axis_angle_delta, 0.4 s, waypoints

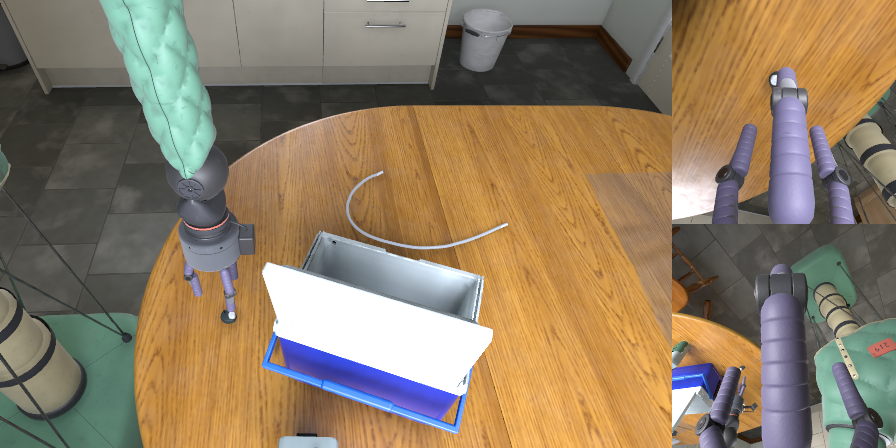R 488 82 1234, 0 0 -100, 0 -100 0, 102. L 136 562 856, 7 -2 -100, 87 -49 7, 59. Camera 578 699 1515, -66 7 -75, 7 100 3

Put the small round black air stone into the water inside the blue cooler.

right position: 0.0 0.0 0.0; gripper: 10.2
left position: -0.3 -0.1 -3.1; rotation: 0.07 0.08 0.99 5.1
